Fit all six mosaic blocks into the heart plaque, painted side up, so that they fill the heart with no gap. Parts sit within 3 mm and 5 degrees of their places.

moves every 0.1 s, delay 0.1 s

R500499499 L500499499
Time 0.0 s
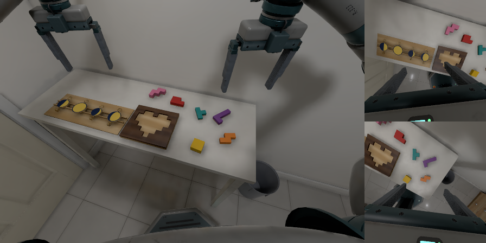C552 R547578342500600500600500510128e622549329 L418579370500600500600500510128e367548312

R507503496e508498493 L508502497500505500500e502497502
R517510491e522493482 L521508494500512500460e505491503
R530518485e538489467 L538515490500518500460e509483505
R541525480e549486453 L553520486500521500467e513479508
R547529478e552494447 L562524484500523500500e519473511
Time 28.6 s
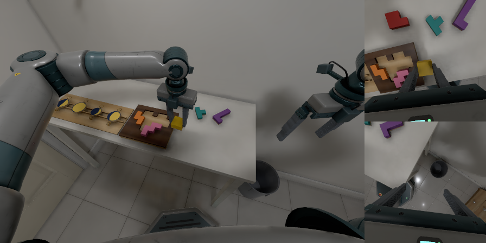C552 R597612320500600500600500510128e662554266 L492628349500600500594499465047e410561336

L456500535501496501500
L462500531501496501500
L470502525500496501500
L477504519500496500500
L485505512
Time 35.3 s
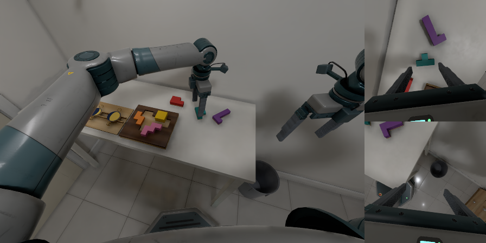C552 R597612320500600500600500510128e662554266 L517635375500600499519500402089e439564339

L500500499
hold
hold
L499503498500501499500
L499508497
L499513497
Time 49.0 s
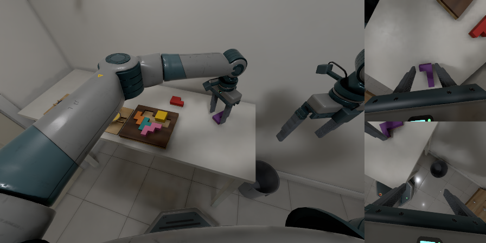C552 R597612320500600500600500510128e662554266 L539639363500600500449500586065e458565337

L499510500e504503499
L499507499e503504499
hold
hold
hold
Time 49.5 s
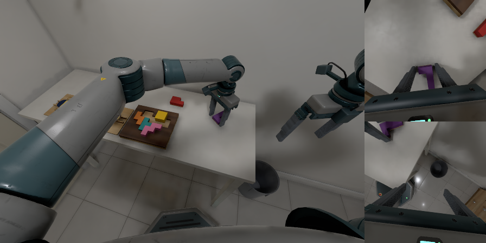C552 R597612320500600500600500510128e662554266 L539644364500600500449500586065e458567337

L499499499500500500470
hold
hold
hold
L499498499
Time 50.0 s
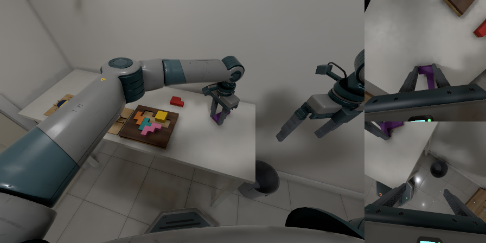C552 R597612320500600500600500510128e662554266 L539644364500600500449500586046e458567337

L499494499
L499489499
L499483499
L500480498
L500483498
hold
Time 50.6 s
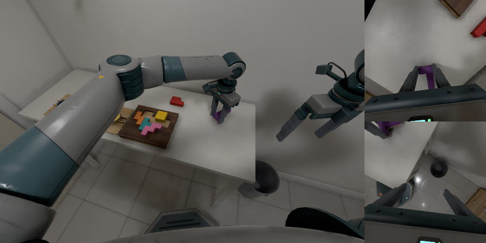C552 R597612320500600500600500510128e662554266 L539640364500600500449500586046e458565337

hold
hold
L499498499
hold
L498497499500499500500
L495491499500493500500
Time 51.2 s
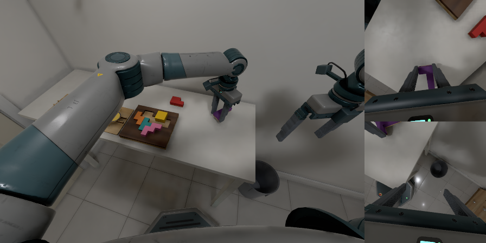C552 R597612320500600500600500510128e662554266 L539637363500600500449500586046e458563337

L491483498500486500500
L483479497500476499500
L475480496500469500500
L467484495500464500500e467491504
Re500500501 L462489495500461500500e464492504
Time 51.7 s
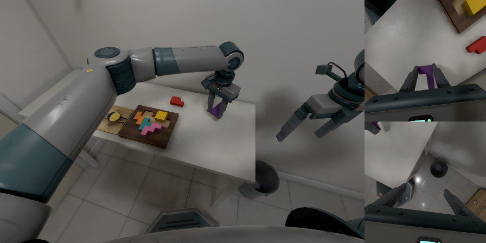C552 R597612320500600500600500510128e662554266 L534632363500600500428500569046e453561338

L460492494500460500500
L458496493500460500500
L457497493499460500500
L456499493499460500500
L456500493499460500500
